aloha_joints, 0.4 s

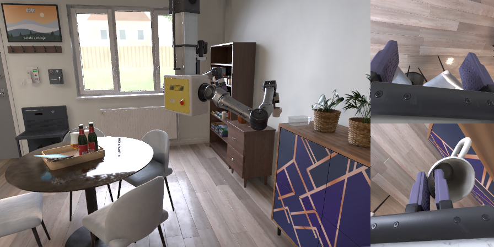R joints -16 69 41 126 -101 97 -8, 372 -492 1128, 42 6 -90, 46 -87 16, 12. L joints 86 27 -66 112 91 -92 -125, 461 21 1194, 11 -34 -94, -51 -83 23, 94. Torso joints 380. Base. Camera -1242 -1342 1469, 66 71 -25, 73 -68 -1
[1.509, 0.463, -1.146, 1.950, 1.583, -1.608, -2.187, 1.00, -0.271, 1.198, 0.709, 2.202, -1.761, 1.684, -0.132, 0.12, 0.380, 0.000, 0.000, 0.000]

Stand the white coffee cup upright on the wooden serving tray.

[1.509, 0.464, -1.146, 1.950, 1.582, -1.608, -2.187, 1.00, -0.271, 1.198, 0.710, 2.203, -1.762, 1.684, -0.132, 0.00, 0.380, -0.094, 0.057, 0.048]
